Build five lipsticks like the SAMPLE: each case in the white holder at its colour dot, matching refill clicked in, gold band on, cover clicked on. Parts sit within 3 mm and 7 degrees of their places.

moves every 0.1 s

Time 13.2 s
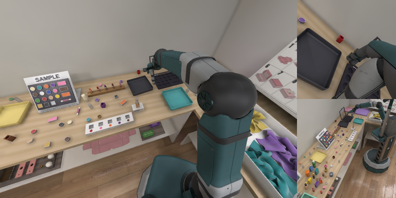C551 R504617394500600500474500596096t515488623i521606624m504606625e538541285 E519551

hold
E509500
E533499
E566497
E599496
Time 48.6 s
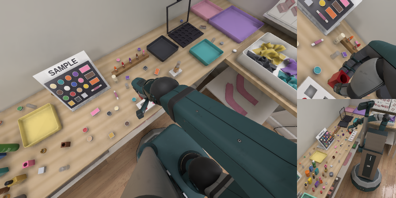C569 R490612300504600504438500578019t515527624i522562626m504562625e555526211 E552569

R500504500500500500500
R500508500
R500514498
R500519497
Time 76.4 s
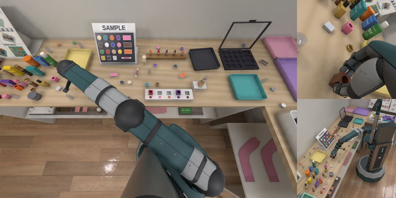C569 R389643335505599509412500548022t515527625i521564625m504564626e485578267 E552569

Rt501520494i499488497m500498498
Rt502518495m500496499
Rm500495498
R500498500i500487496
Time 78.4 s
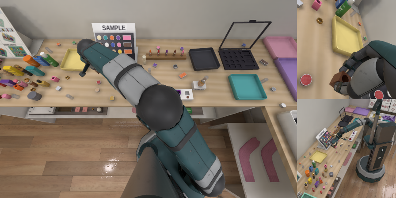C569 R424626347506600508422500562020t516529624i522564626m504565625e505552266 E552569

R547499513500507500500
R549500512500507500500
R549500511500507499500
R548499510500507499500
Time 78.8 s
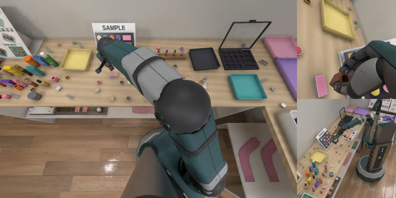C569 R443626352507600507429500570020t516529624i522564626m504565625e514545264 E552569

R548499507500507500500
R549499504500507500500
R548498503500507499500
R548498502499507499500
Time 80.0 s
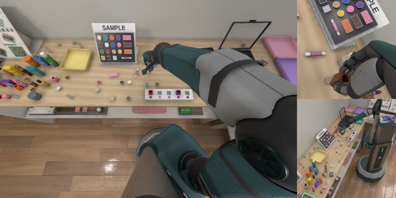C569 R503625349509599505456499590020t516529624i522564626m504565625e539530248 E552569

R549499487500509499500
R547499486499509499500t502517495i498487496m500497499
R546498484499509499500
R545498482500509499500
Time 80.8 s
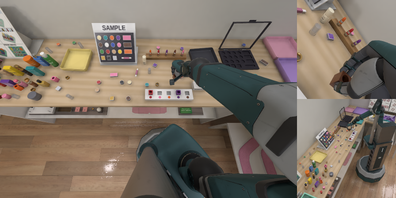C569 R538625332510599502480500598020t515529624i520564626m504565625e548525229 E552569

R538500471500509499500
R534499473500509499500
R530500476499508499500
R525506480499507499500
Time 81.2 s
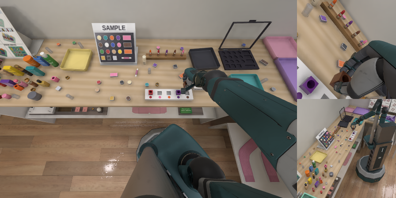C569 R551625321510599501492500600020t516529624i520564626m504565625e548525218 E552569

R518514485499505499500
R512519491500503499500
R507520496
R503517498
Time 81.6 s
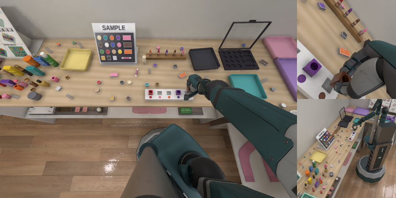C569 R556632316511599501497500600020t516529624i520564626m504565625e548525218 E552569

R501513499t501516495
R500508499
R500505500
hold
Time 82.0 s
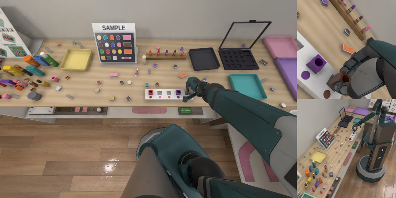C569 R557636316511599501497500600020t515529624i520564626m504565625e548525222 E552569

hold
hold
R500500500500501500500
R500501499500501501500
R499501499499501501500
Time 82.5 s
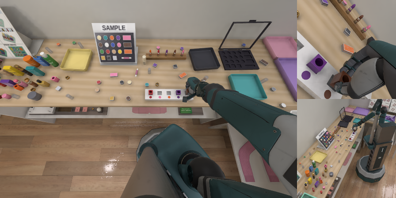C569 R557636316510599500498500600020t515529624i520564626m504565625e549525222 E552569

R499500500499502501500
R499500500500502501500
R500501500500502501500
hold
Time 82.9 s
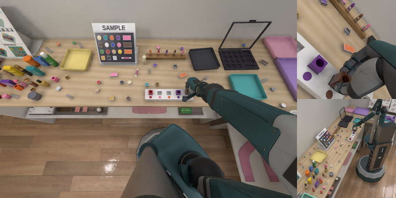C569 R556637316508600500500500600020t515529624i520564626m504565625e549525222 E552569

R500500500500501501500
R499499500500501501500
hold
hold
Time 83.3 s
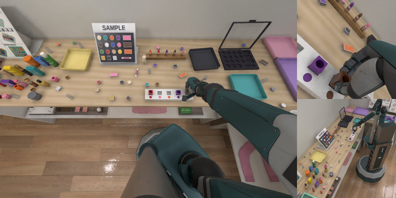C569 R556636316507600499501501600020t515529624i520564626m504565625e549525222 E552569

hold
R500501499
R501502500
R501503500
R501504500
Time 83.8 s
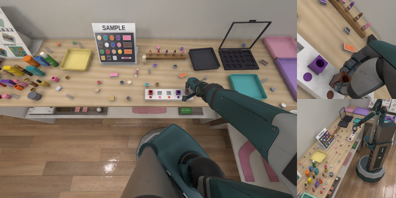C569 R556637316507600499501501600020t515529624i520564626m504565625e549525223 E552569

R500505499
R500505499
R500505499
R501504499
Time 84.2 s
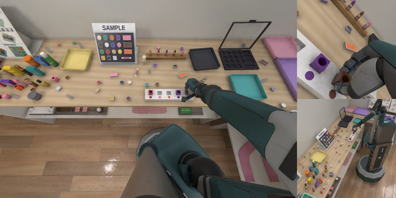C569 R556639316507600499501501600020t515530624i520564626m504565625e549525225 E552569

R501504500
R500504500
R500504500
R500503500
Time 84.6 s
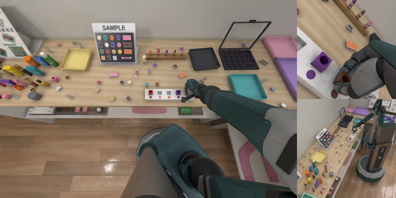C569 R556641316507600499501500600020t515529624i520564626m504565625e549525226 E552569

R500502500
R500500500
hold
hold
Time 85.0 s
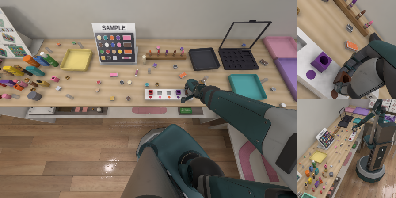C569 R556641316507600499501500600020t514529624i520563626m504565625e549525226 E552569

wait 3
R500500499t501510498i500492498m500498500
Rt500502500i500499500m500499500
Rt500498500i500502500m500502500
Rt500496500i500504500m500504500
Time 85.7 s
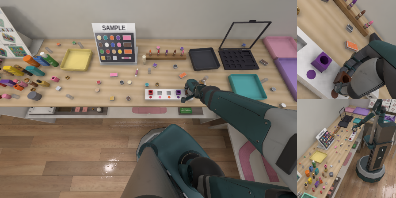C569 R556641316507600499501500600022t514528625i521565626m504566625e549525226 E552569

Rt500492500i500509500m500508500
Rt501490499i500512499m500510500
Rt501493499i500508499m500506500
Rt501497500i500503500
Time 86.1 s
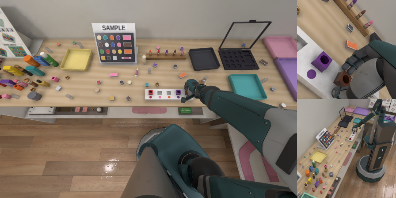C569 R556641316507600499501501600042t515519624i521576625m504575625e549525226 E552569

hold
hold
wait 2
R500497500i501499500
R500492500
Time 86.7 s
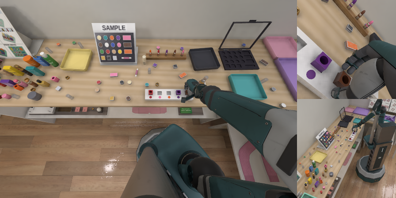C569 R556640316507600499501501600042t515518624i521576626m504575625e549525226 E552569

R500487500
R500482500
R499476500
R497472502
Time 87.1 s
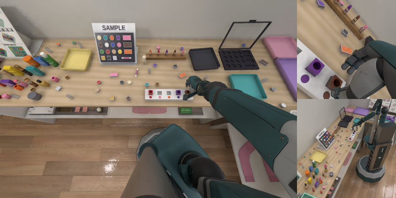C569 R556632316507600500501500600042t515518625i521575626m504575625e548525219 E552569

R490471506500498501500
R481472511500495501500
R469481515499493501500
R461491517500491502500
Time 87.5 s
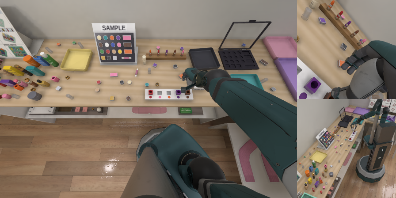C569 R547622321506600499493501600042t515518625i521575626m504575625e548525216 E552569

R455497516500490502500
R452496513500490502500
R452494511500490502500
R453493510500490502500
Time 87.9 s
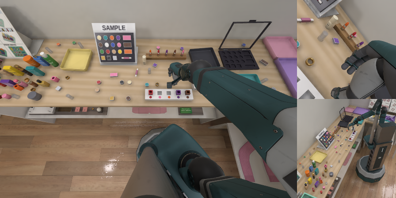C569 R529620327504600500479501598042t515518625i521575626m504575625e548525222 E552569

R452494508500491502500
R451496505500491502500
R452497502500491502500
R453497499500491502500
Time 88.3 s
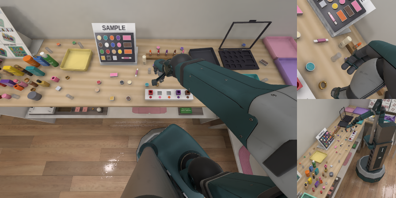C569 R510618329502600500467501594042t515518625i521575626m504575625e546525227 E552569

R454497498500491502500
R456498497500492502500
R461498496500493502500
R467498494500494501500
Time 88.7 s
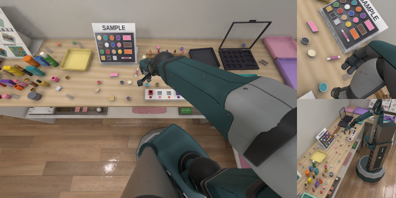C569 R495617328501600500457500591042t515518625i521575626m504575625e543526231 E552569

R474499494500495501500
R479499495500497501500
R485500496500498501500
R490500497
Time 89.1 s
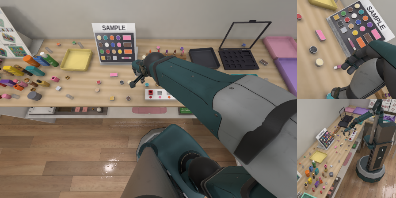C569 R486617326500600500452500588042t515518625i521575626m504575625e542526233 E552569

R495500498500499500500
hold
hold
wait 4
R499500499
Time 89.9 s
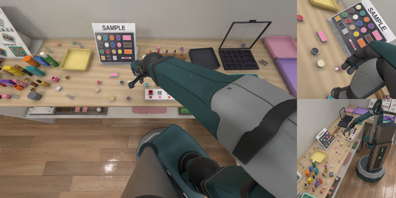C569 R485617326500600500452500588042t515518625i521575626m504575625e541526233 E552569

hold
hold
hold
B500500497
B500500489
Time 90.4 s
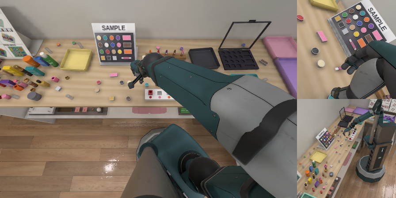C569 R485617326500600500452500588042t515518625i521575626m504575625e541526233 E552569

B500500476
R501499500 B500500463
B500500452
R501500500 B500500442
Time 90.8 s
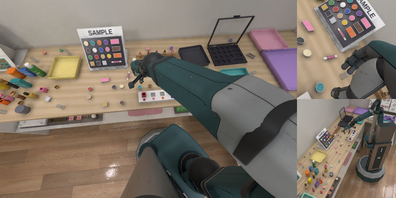C569 R485616326500600500452500588042t515518625i521575626m504575625e541526233 E552569

B500500434
R501500501 B500500427
R501500500500501500500 B500500422
B500500420
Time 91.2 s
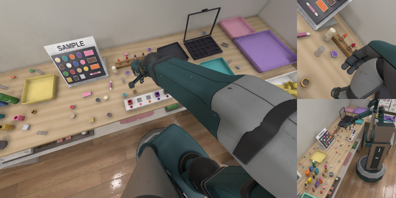C569 R486617326500600500452500588042t515518625i521575626m504575625e541526233 E552569

B500500420
R500499500500500500500 B500500422
B500500425
B500500432
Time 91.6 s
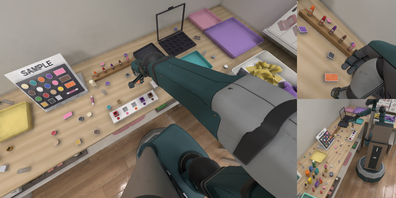C569 R486617326500600500452500588042t515518625i521575626m504575625e541526233 E552569

R500500500 B500500440
B500500450
B500500460
R500500500 B500500472
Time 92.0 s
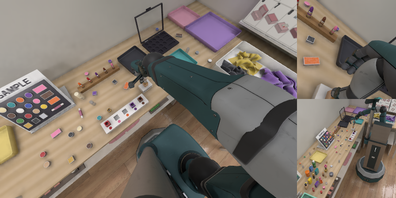C569 R486617326500600500452500588042t515518625i521575626m504575625e541526233 E552569

R499500499 B500500484
B499500495
B495500500
B490500501
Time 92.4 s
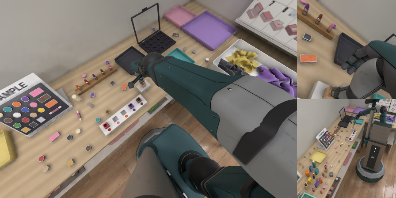C569 R485617326499600499452500588042t515518625i521575626m504575625e542526233 E552569

B484500501
B478500501
B473500501
B468500500
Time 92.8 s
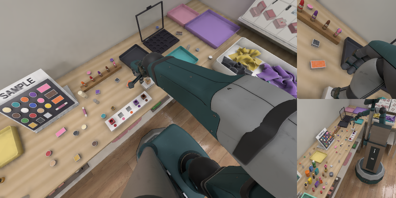C569 R485617326500600500452500588042t515518625i521575626m504575625e543526234 E552569

B463500500
B458500500
B453500500
B448500500
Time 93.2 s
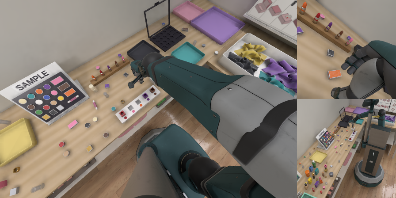C569 R485617326499600499452500588042t515518625i521575626m504575625e543526234 E552569

B444500500
B441500501
R500500500 B437500501
B434500500
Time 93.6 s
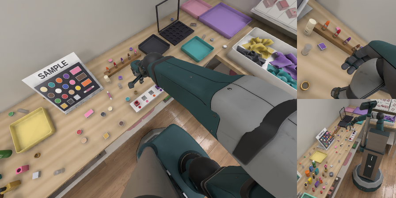C569 R485617326499600499452500588042t515518625i521575626m504575625e544526235 E552569

B432500500
B430500500
B427500500
B424500500
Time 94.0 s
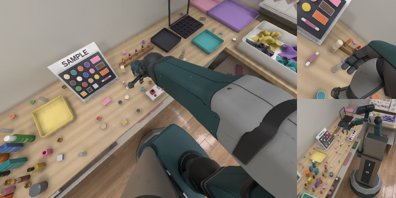C569 R485617326499600500452500588042t515518625i521575626m504575625e545526235 E552569

B424500501
B424500501
B423500500
B422500500
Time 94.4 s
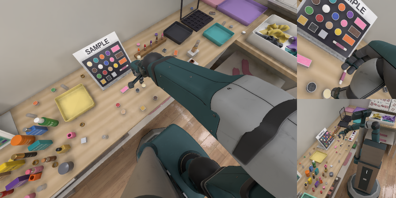C569 R485617326500600500452500588042t515518625i521575626m504575625e545526236 E552569

B423500500
B424500500
B425500500
B427500500
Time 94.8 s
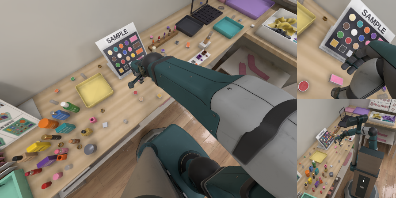C569 R485617326500600500452500588042t515518625i521575626m504575625e545526235 E552569

B429500501
B431500501
B434500500
B437500500
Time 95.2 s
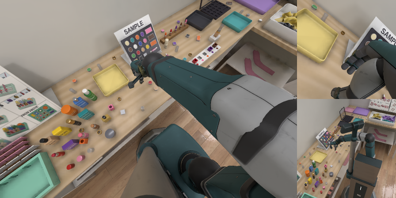C569 R485617326500600500452500588042t515518625i521575626m504575625e544526235 E552569

B440500500
B444500500
B448500500
B452500500
